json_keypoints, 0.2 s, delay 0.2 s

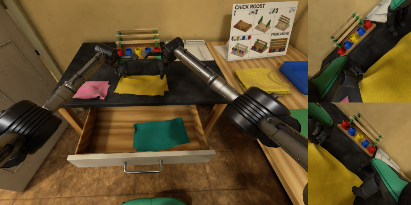R 714 -69 841, 2 0 -100, 99 15 2, 51, tips 15 14 124, 21 80 125, 4 79 125, -13 79 122, -28 82 109. L 721 119 823, 2 0 -100, -99 12 -2, 0, tips 15 -45 122, 20 -57 126, 4 -54 124, -12 -50 121, -27 -51 110. Base. Head -3 42. Camera 142 -4 1280, 64 -4 -76, -5 -100 1
{"right": {"points": [711.3, -68.9, 960.5, 679.3, -74.2, 839.7, 749.2, -63.8, 841.4], "thumb": [14.7, 13.8, 124.1], "index": [20.9, 79.7, 125.3], "middle": [3.8, 79.3, 125.4], "ring": [-12.6, 79.5, 121.6], "little": [-27.7, 81.6, 109.1]}, "left": {"points": [719.0, 119.2, 943.2, 711.5, 120.6, 823.0, 731.4, 118.1, 823.4], "thumb": [15.1, -45.1, 122.0], "index": [20.2, -56.6, 126.1], "middle": [4.4, -53.9, 123.9], "ring": [-12.2, -49.9, 121.4], "little": [-27.5, -51.1, 109.6]}, "base": [0.0, 0.0, 0.000], "head": [-0.052, 0.733]}

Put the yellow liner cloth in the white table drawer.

{"right": {"points": [714.0, -68.9, 945.8, 682.1, -74.2, 824.9, 752.0, -63.9, 826.7], "thumb": [14.8, 13.7, 124.1], "index": [20.9, 79.8, 125.3], "middle": [4.0, 79.5, 125.6], "ring": [-12.1, 78.8, 121.4], "little": [-27.7, 81.8, 109.1]}, "left": {"points": [719.0, 119.2, 943.3, 711.6, 120.6, 823.2, 731.4, 118.2, 823.6], "thumb": [18.2, -67.0, 110.9], "index": [19.6, -37.5, 118.1], "middle": [4.4, -49.5, 121.6], "ring": [-12.2, -50.8, 121.4], "little": [-27.6, -51.1, 109.6]}, "base": [0.0, 0.2, 0.000]}
